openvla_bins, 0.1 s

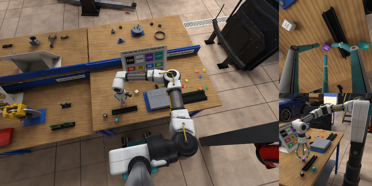R -147 69 1146, -1 41 91, -74 61 -28, 50, tips 0 -31 199, 27 15 200, -27 16 200. Base. Camera 1135, 0 -41 -91

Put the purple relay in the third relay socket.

127 130 132 128 127 127 72 128 128 128 128 128 128 128 128 128 128 128 128
